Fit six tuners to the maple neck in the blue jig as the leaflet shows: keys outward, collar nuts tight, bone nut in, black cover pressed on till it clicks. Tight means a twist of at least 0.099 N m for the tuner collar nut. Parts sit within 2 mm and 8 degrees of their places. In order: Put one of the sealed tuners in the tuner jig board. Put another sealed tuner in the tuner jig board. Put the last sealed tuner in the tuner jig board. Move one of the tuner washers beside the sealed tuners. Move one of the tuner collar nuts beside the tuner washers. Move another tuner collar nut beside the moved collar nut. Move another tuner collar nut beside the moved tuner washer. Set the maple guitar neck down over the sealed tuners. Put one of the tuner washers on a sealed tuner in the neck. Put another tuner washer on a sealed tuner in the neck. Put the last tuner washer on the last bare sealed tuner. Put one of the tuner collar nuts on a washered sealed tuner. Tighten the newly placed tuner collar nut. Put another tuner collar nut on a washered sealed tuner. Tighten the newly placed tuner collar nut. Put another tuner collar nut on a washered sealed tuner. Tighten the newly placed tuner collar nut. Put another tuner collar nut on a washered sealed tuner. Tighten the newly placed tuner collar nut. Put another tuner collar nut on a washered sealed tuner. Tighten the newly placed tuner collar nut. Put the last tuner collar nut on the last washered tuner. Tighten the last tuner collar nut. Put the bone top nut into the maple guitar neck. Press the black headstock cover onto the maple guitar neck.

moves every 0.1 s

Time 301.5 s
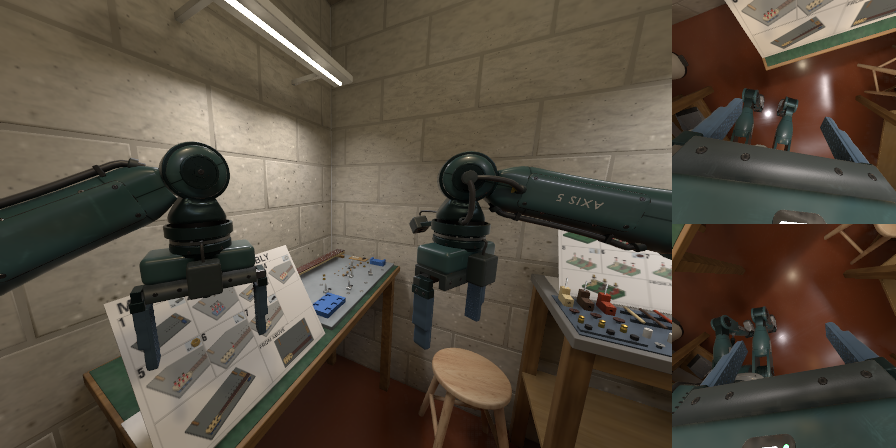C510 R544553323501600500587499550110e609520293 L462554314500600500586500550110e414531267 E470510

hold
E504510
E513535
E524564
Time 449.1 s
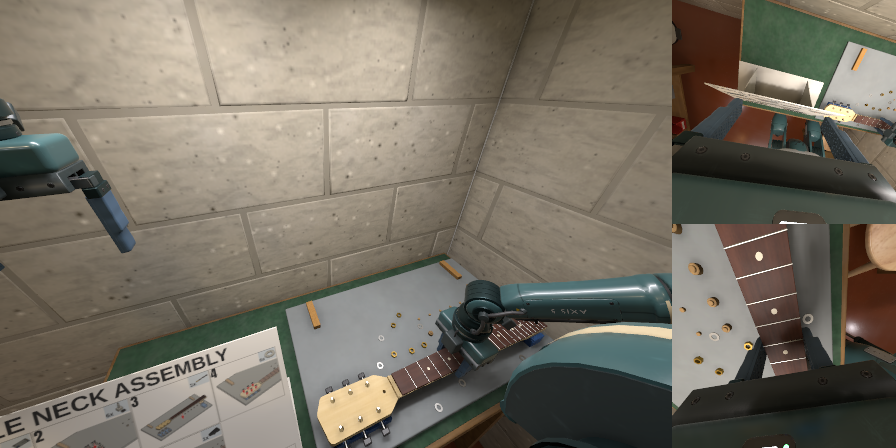C532 R569642320500600500534500406048e621546285 L420545300500600500593500537110e379512241 E478532

R499499499
hold
hold
hold
R499497499500501500500
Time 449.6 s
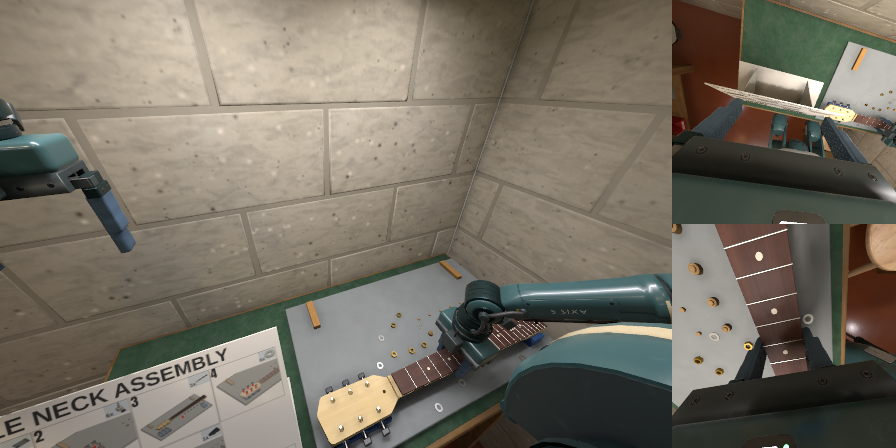C532 R569642320500600500534500406048e621546285 L420545300500600500593500537110e379512241 E478532

hold
R499499499
R499502499
R499504499
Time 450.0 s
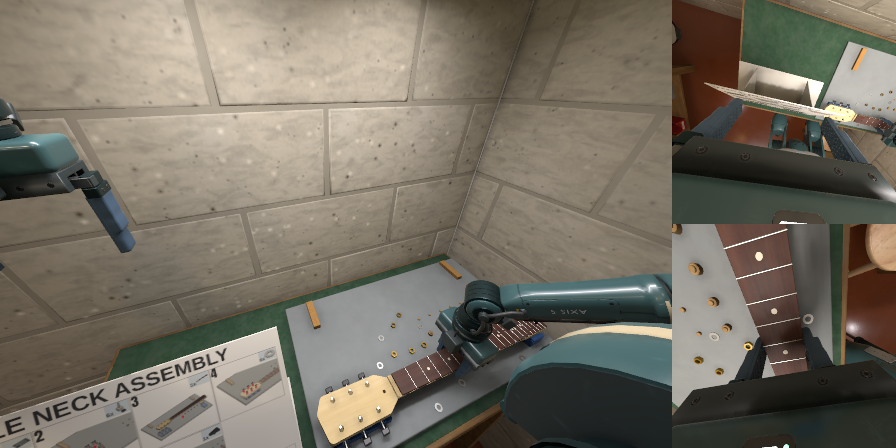C532 R570642320500600501534500406048e621546285 L420545300500600500593500537110e380512241 E478532

R499505499
R499498499
hold
R499498499
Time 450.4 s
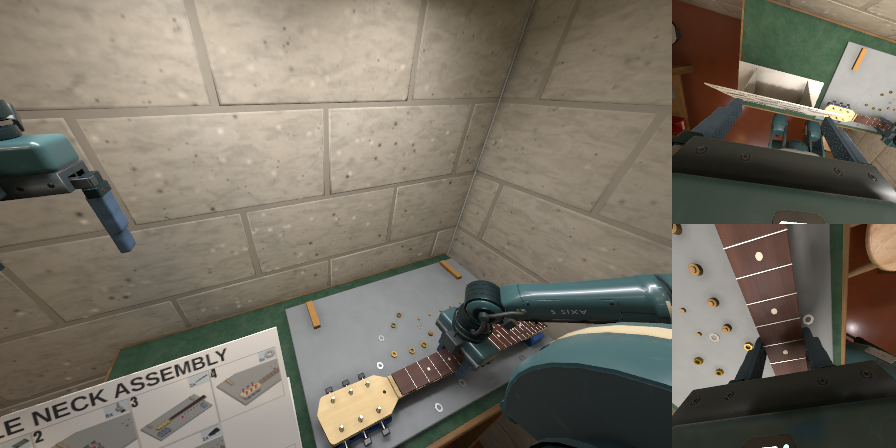C532 R570642320500600500534500406048e621546285 L420545300500600500593500537110e379512241 E478532

hold
hold
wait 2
R498498500499500500500
hold
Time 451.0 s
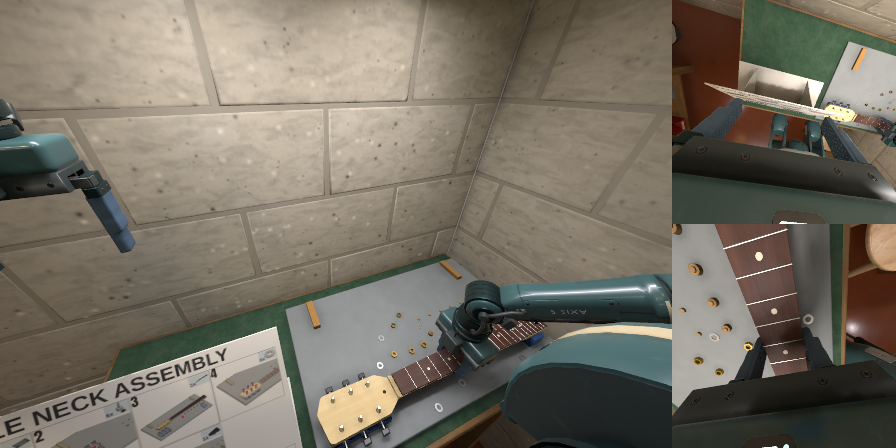C532 R570642320500600500534500406048e621546285 L420545300500600500593500537110e379512241 E478532

hold
hold
R499499499
R499499498500501500500
R500499497
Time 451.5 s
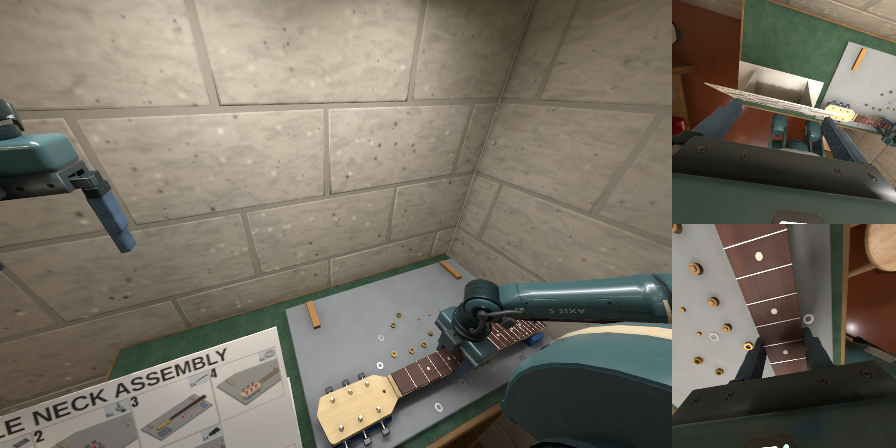C532 R569642321500600500534500406048e621546285 L420545300500600500593500537110e379512241 E478532

hold
R500499497500501500500
hold
hold
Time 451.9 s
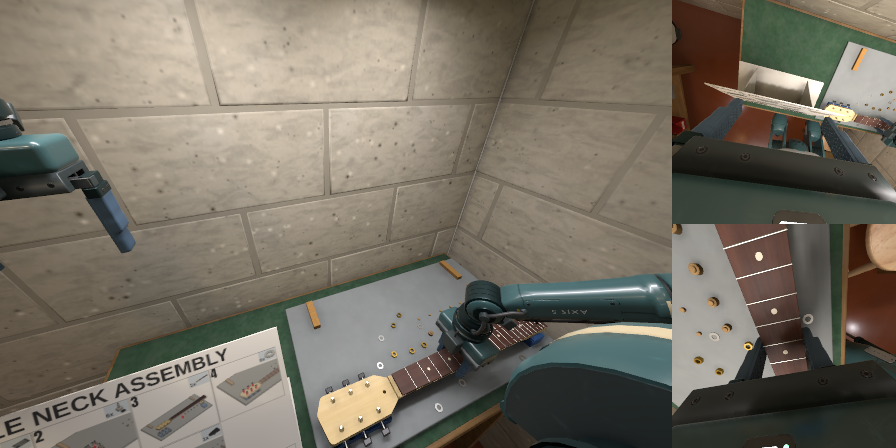C532 R570642320500600501534501406048e621546285 L420545300500600500593500537110e380512241 E478532

R499499498
R499499499
hold
R499499500500500500500
R499499499
R499500499500501500500
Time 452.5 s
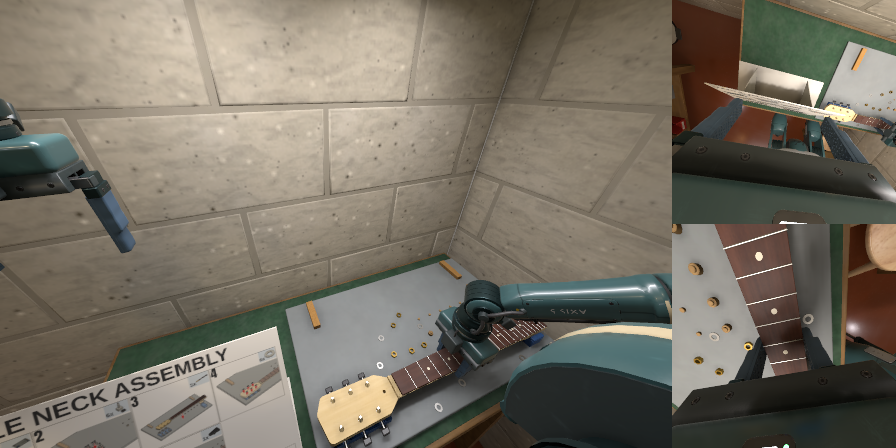C532 R569642320500600500534500406048e621546285 L420545300500600500593500537110e379512241 E478532

hold
hold
hold
R500499500500500500500
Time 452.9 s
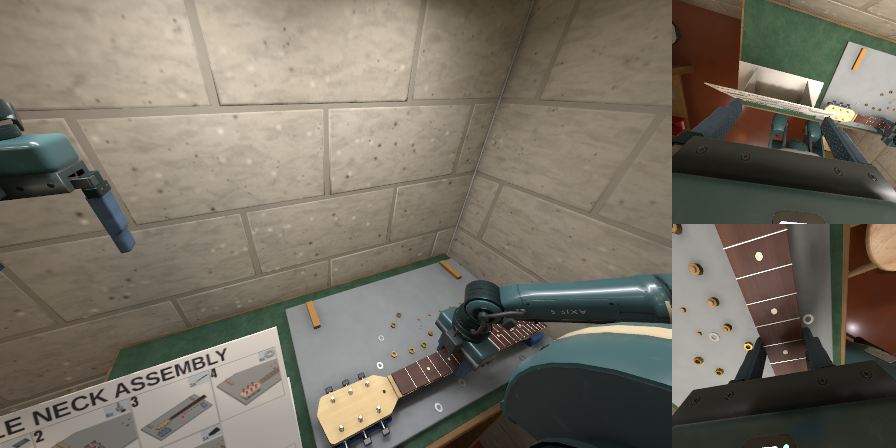C532 R569642320500600500534500406048e621546285 L420545300500600500593500537110e379512241 E478532

R501499501500499500500
R501500501
R501501501
R501501501
R501502501
R501499500500500500500
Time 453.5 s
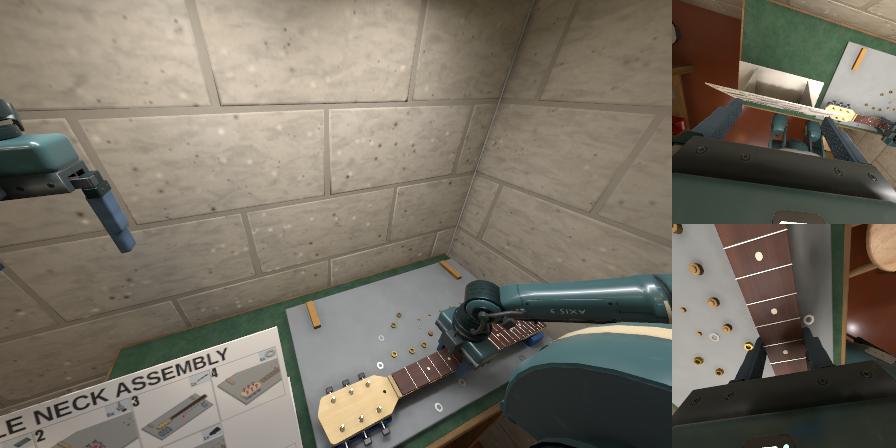C533 R571643319500600500535500406048e623547284 L422546298500600500593500538110e381513239 E478532

hold
hold
R500499500
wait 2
R500500501500499500514
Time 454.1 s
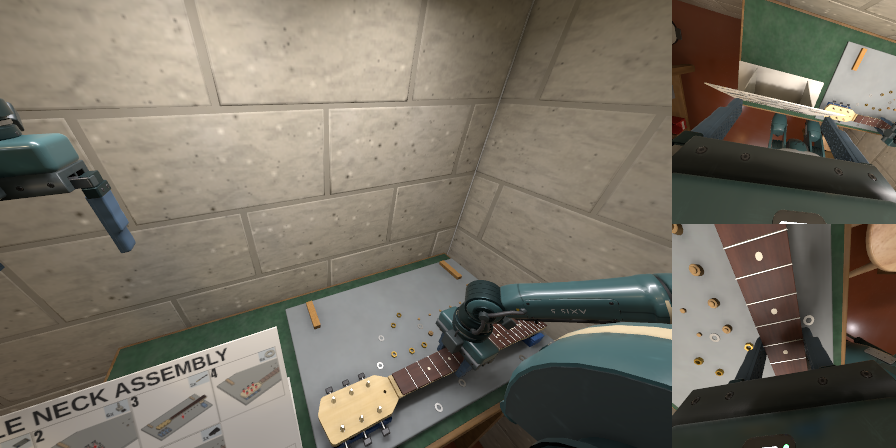C532 R570642321500600500534500406049e621546285 L420545300500600500593500537110e380512241 E478532

R500500501500499500512
hold
hold
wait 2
R501494499
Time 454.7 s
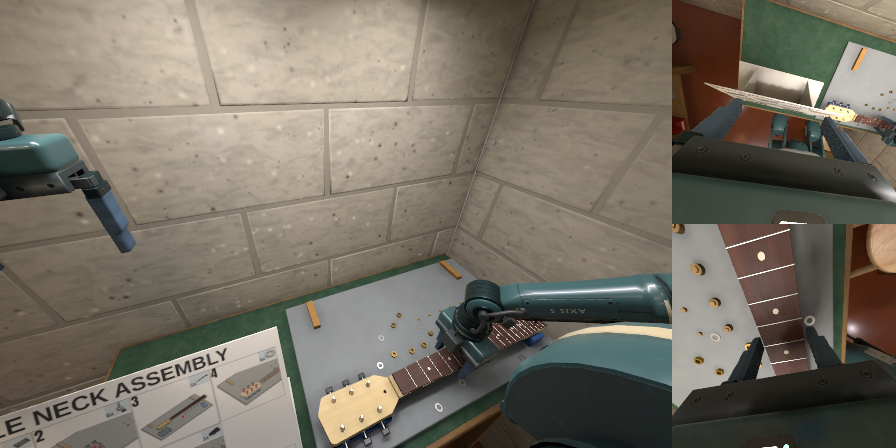C532 R570642321500600500535500406060e621546285 L420545300500600500593500537110e380512241 E478532

R500486499
R496476500500499500500
R490470501500496500464
R474472502500490500500
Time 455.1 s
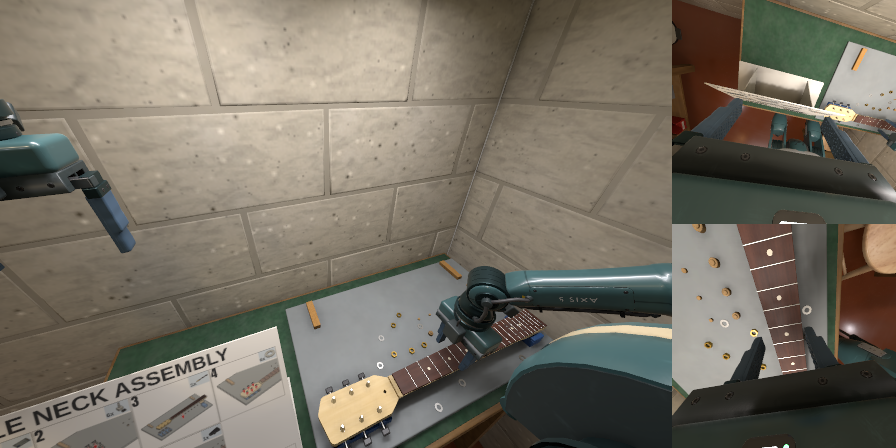C532 R567632321500600501539501408051e622542283 L420545300500600500593500537110e380512241 E478532

R457478501500485500500
R446487502500481500500
R444495502500480499500
R444503502500480500500
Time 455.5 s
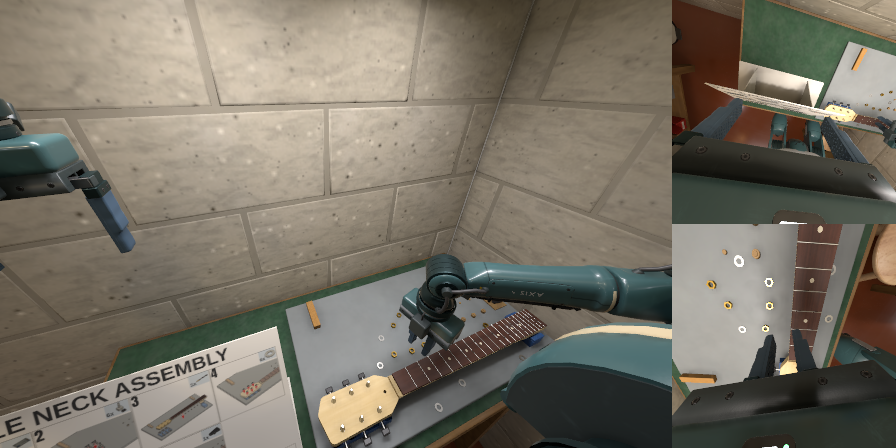C532 R545627322500600500562500421024e615557293 L420545300500600500593500537110e380512241 E478532

R447510501501481500500
R457520501501485500500
R469527500500489500500
R484530500
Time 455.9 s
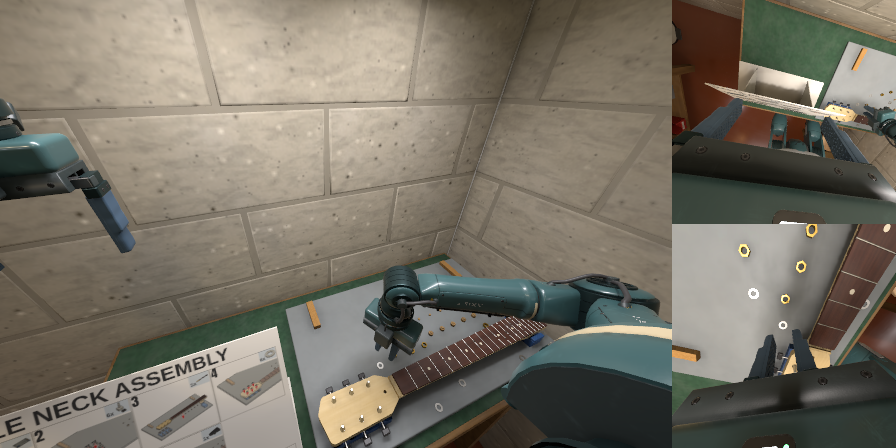C532 R529636322500600500576499435024e602574303 L421545300500600500593500537110e380512241 E478532

R494528500
R500522500
R501514500
R500507500
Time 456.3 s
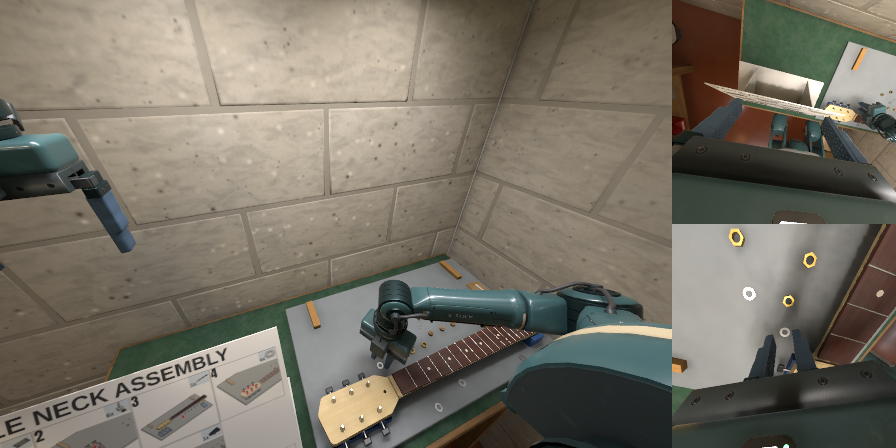C532 R529645322500600500576500435024e599578303 L420545300500600500593500537110e380512241 E478532

hold
R500500500
hold
R500500500500500500503
R500502500
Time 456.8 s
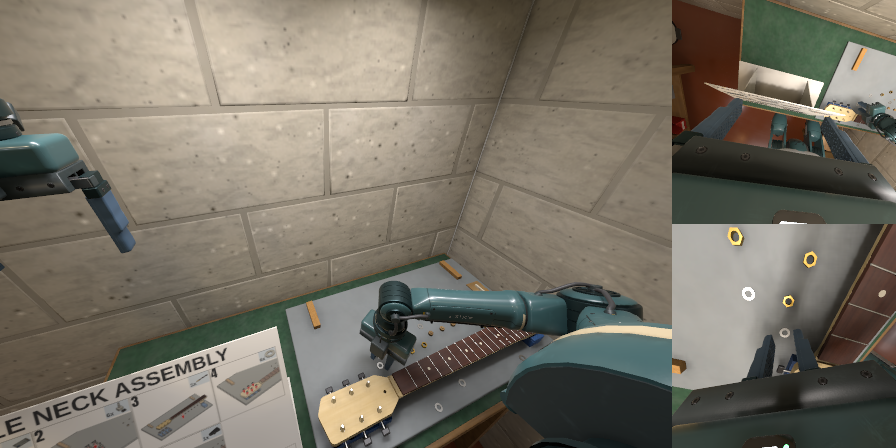C532 R529645322500600500576500435027e599578303 L420545300500600500593500537110e380512241 E478532

R500504500500500500495
R500506499
R499506499
R499506499
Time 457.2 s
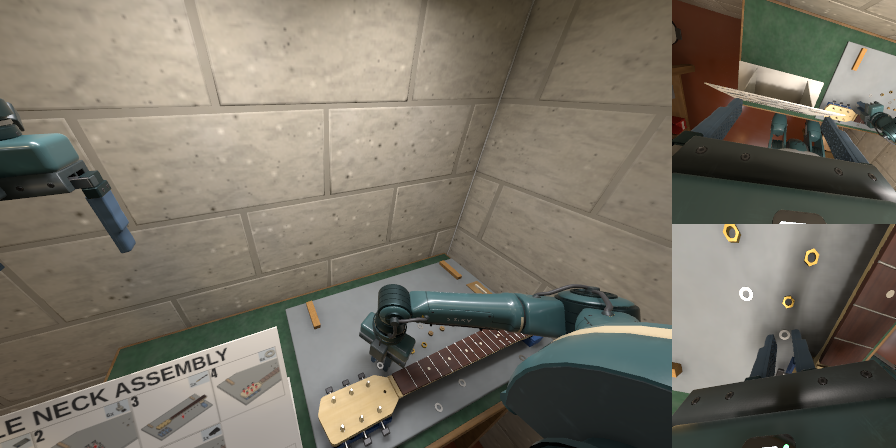C532 R528647322500600500576500435022e599579303 L420545300500600500593500537110e380512241 E478532

R500505499
R501506500
R500506500
R500506500
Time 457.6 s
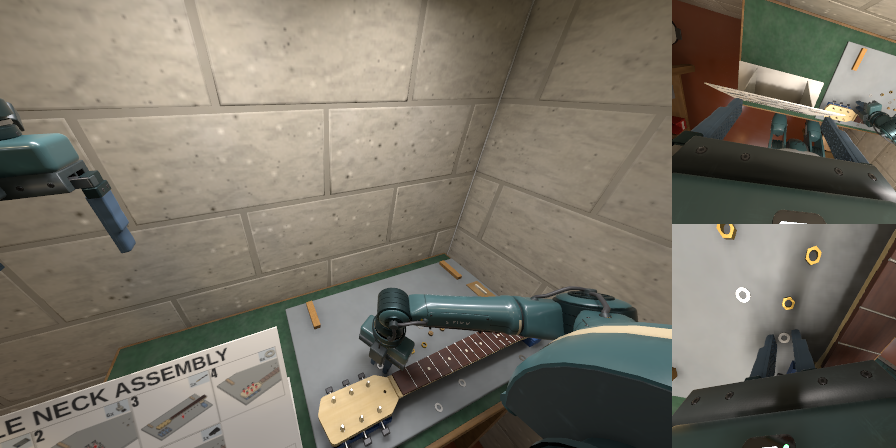C532 R528650322500600500576500435022e599580302 L420545300500600500593500537110e380512241 E478532

R500505500
R500500500
hold
hold
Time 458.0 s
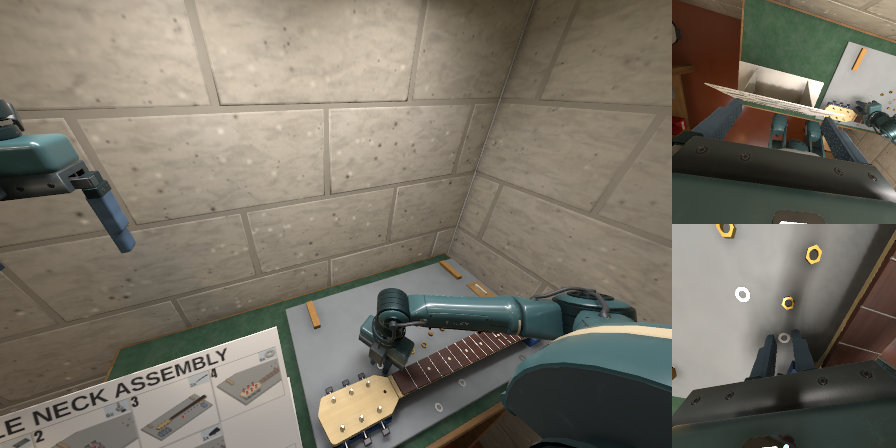C532 R528649322500600500576499435022e599580302 L420545300500600500593500537110e380512241 E478532

hold
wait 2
R500500500500500500490
hold
hold
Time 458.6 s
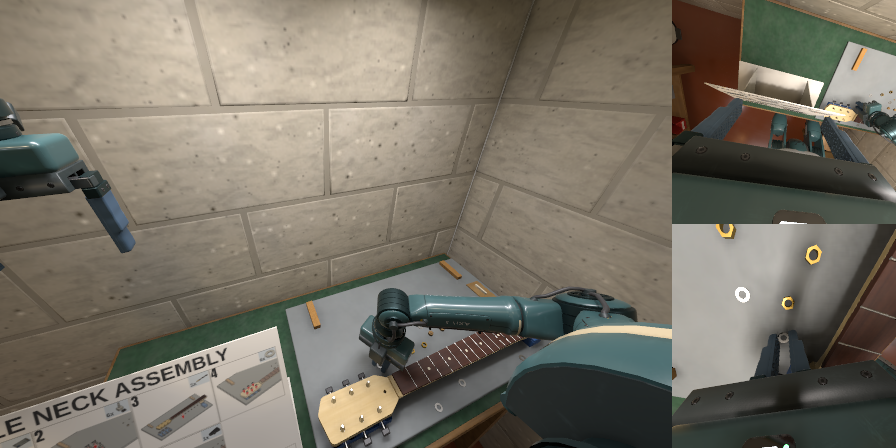C532 R528649322500600500576499435014e599580302 L420545300500600500593500537110e380512241 E478532

hold
hold
R500500500500500500497
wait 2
R500494500
R499487499500499500500
R495478497500495500500
R490472492500489500500
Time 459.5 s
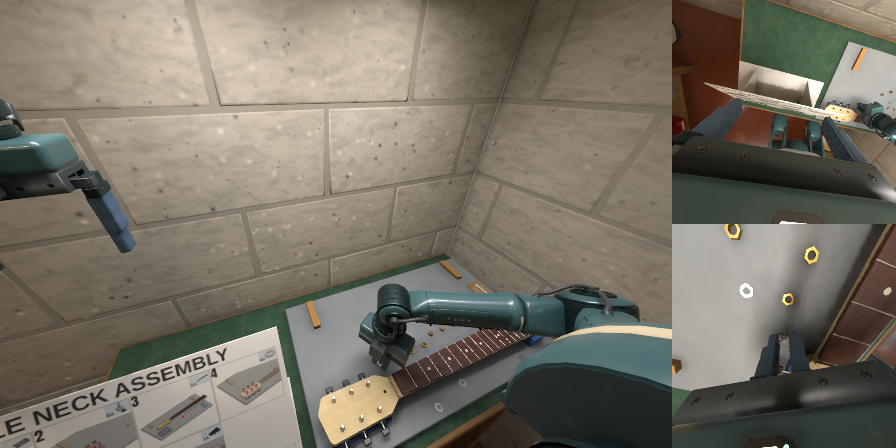C532 R528645321500600499578500437014e599578303 L420545300500600500593500537110e380512241 E478532

R480468486500479500500
R470470478500469500500
R463477473501462500500
R461484470501459500500
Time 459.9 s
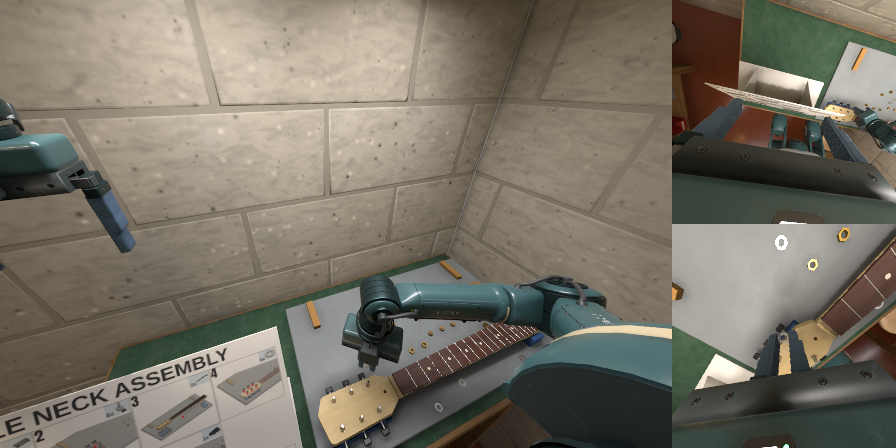C532 R516633313500600500596500473014e590580309 L420545300500600500593500537110e380512241 E478532

R463492472500461500500
R467499475500466500500
R474505480500472500500
R481509486500480500500
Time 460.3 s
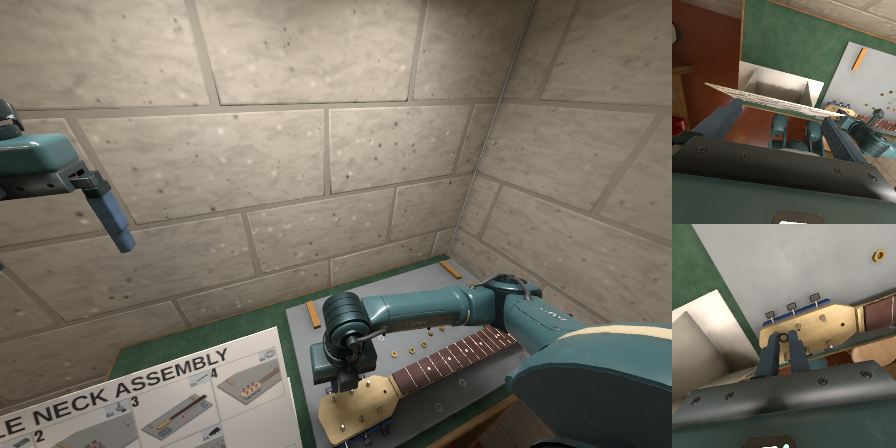C532 R502632303500600500597500523014e575584315 L420545300500600500593500537110e380512241 E478532

R489510492500489500500
R495509496500495500500
R499506499
hold
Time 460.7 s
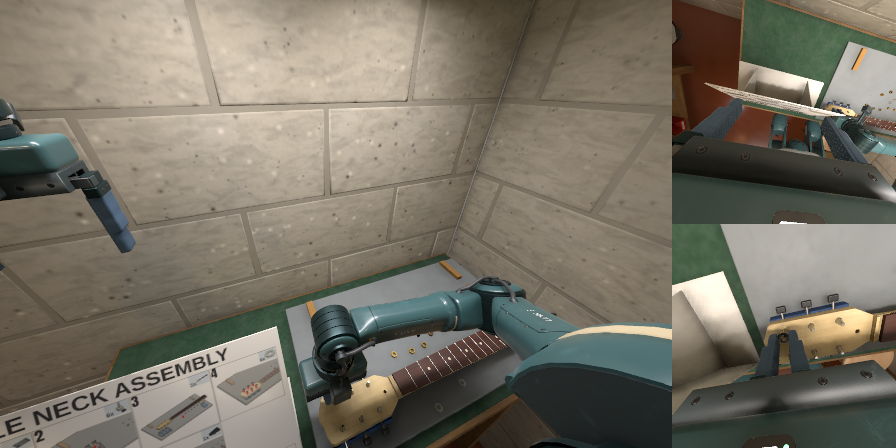C532 R499635301501600500594499534014e571586315 L421545300500600500593500537110e380512241 E478532

hold
hold
R500501499
R501503498
R501505498
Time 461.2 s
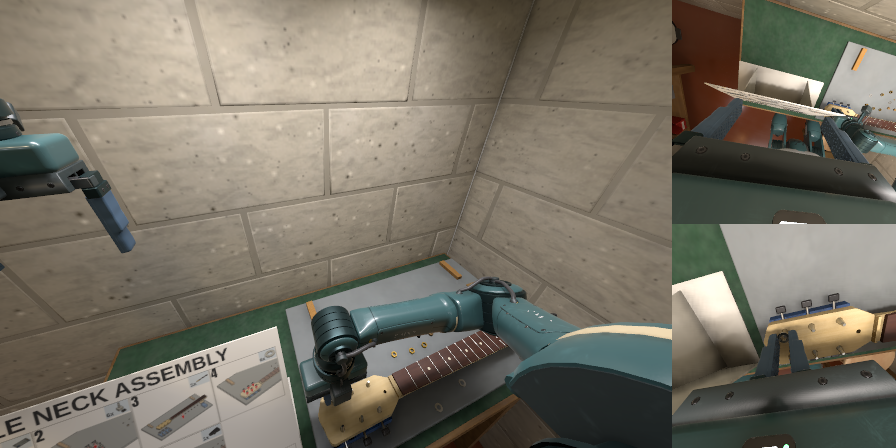C532 R499636301500600500594500534014e572586315 L420545300500600500593500537110e380512241 E478532

R500506500
R500506500
R500506500
R500506500
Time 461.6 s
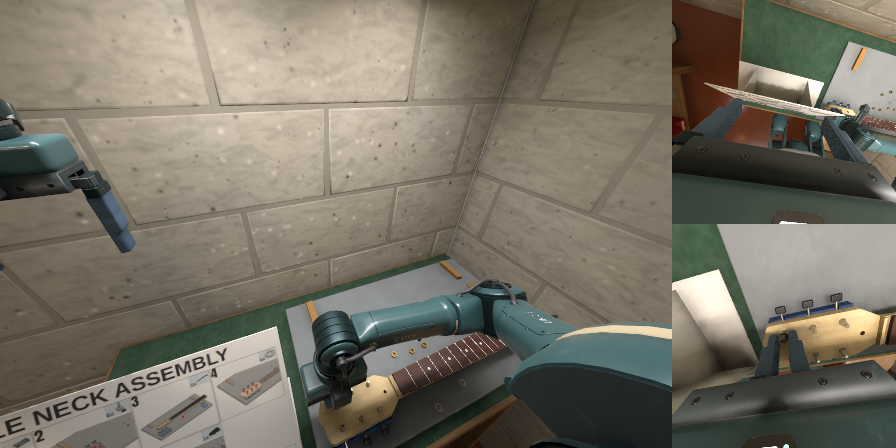C532 R499638300500600500594500533014e572587314 L420545300500600500593500537110e380512241 E478532

R500505500
R500505500
R499506500
R499505500
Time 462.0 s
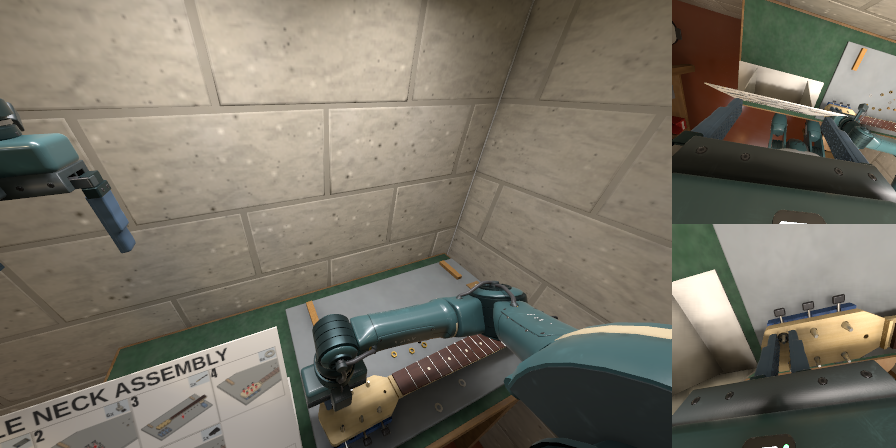C532 R499641300501600500594499533014e572587314 L420545300500600500593500537110e380512241 E478532

hold
R500500500
hold
hold
hold
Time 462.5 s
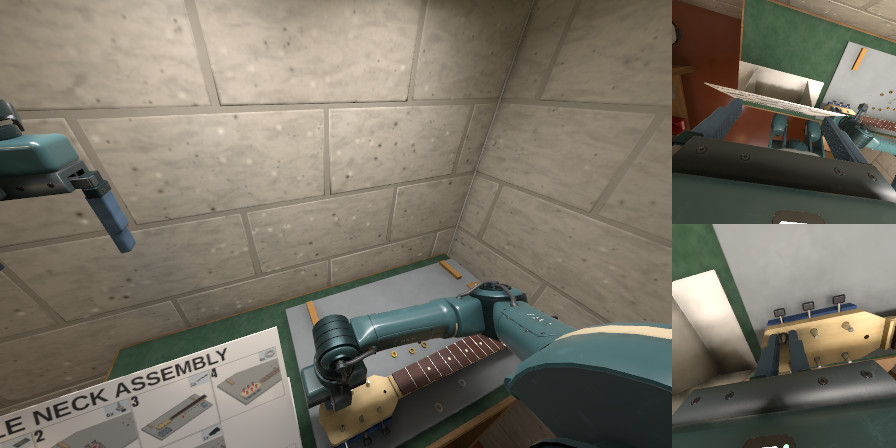C532 R499641300501600500594500533014e572587314 L420545300500600500593500537110e380512241 E478532

hold
hold
R500500500500500501508
hold
R500500500500500500500
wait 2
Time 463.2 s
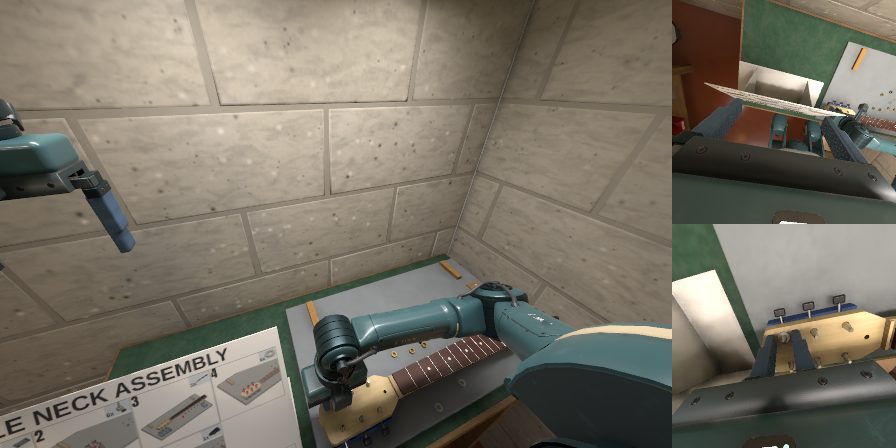C532 R499640300500600500594500533022e573587314 L420545300500600500593500537110e380512241 E478532

hold
R500494500
R500487500
R502478503
R506472507500500500505
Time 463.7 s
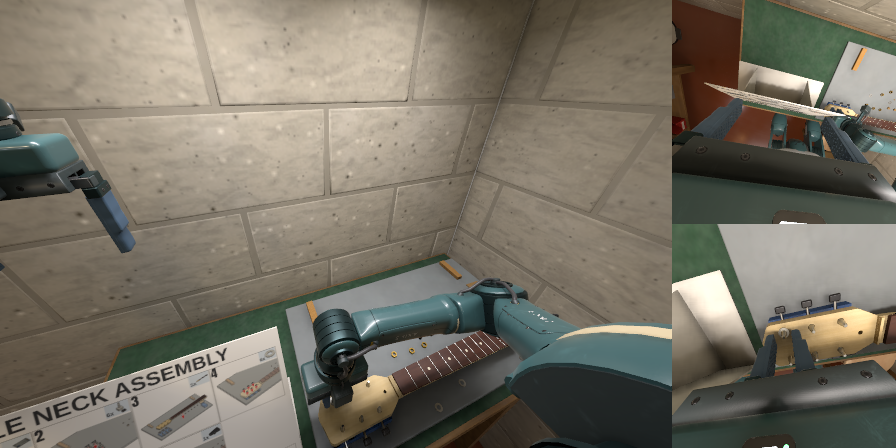C532 R499635301500600500594500533022e572586315 L420545300500600500593500537110e380512241 E478532

R515473519
R525479531
R531488539500500499497
R533495542
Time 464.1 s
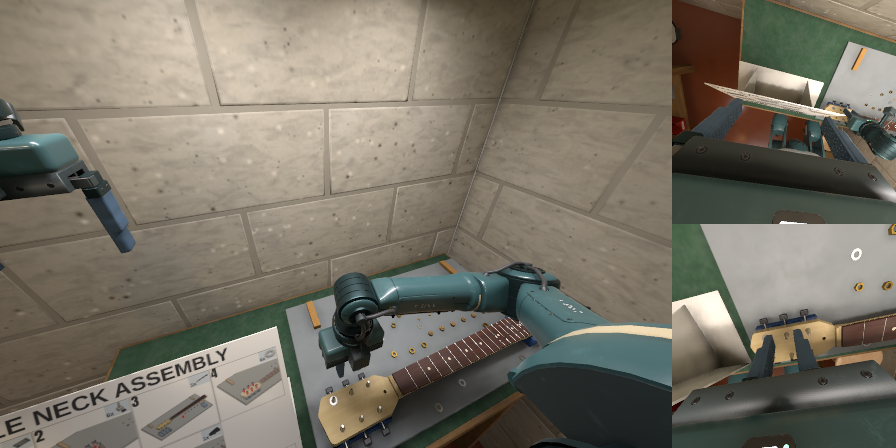C532 R509626312500600500594500534024e583577316 L421545300500600500593500537110e380512241 E478532

R534502543
R533507542
R532514540
R529519537
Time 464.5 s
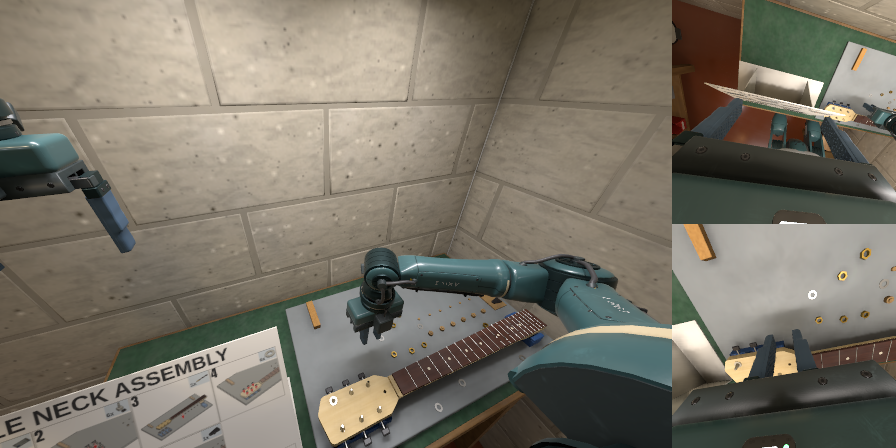C532 R523629329500600499594500534024e595570311 L420545300500600500593500537110e380512241 E478532

R524524530
R519527523501500500500
R512526514
R506522508
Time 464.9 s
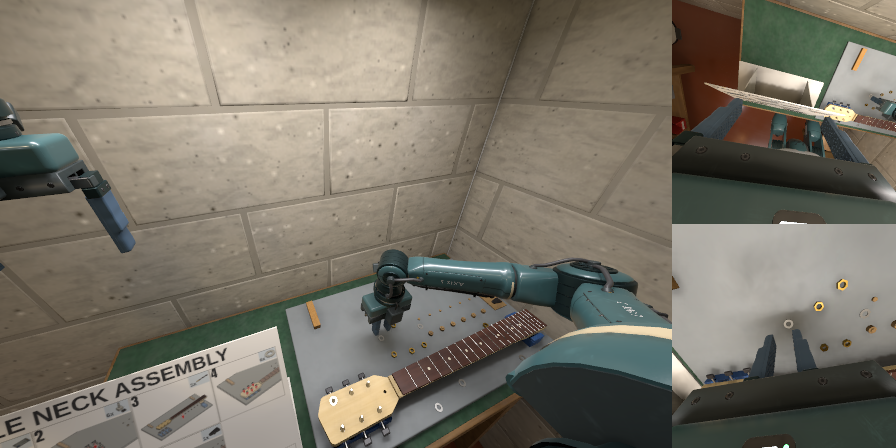C532 R531639339500600500594500534024e598571309 L420545300500600500593500537110e380512241 E478532

R502517503
R500512501
R500506500
R500502500
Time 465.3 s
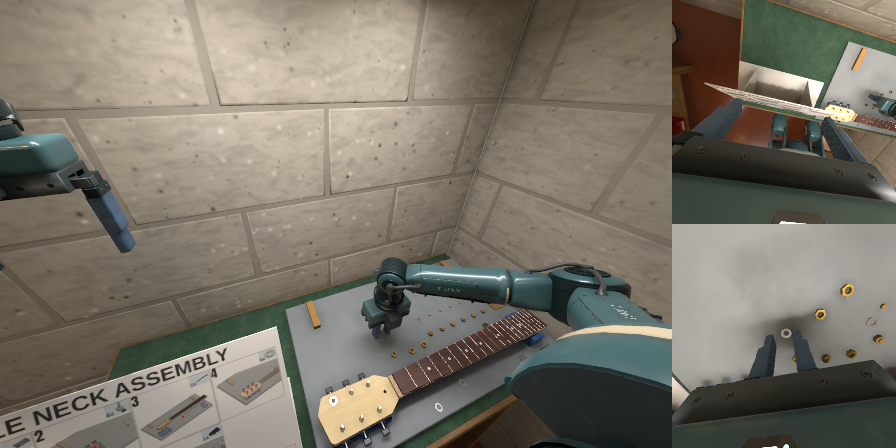C532 R532645340500600500594500534024e597572308 L420545300500600500593500537110e380512241 E478532

hold
hold
R500501500500500500503
R500503499
R501505499
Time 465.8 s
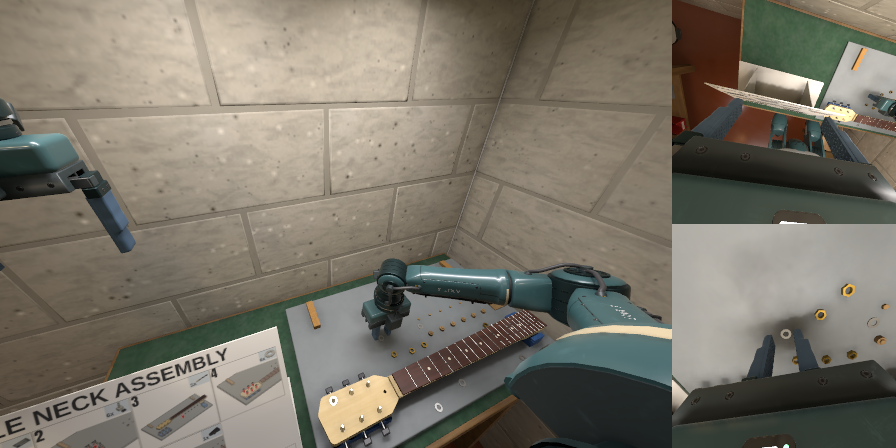C532 R532646339500600500594500534027e597573308 L420545300500600500593500537110e380512241 E478532

R501506500500500500495
R501506500
R500506500
R500506500
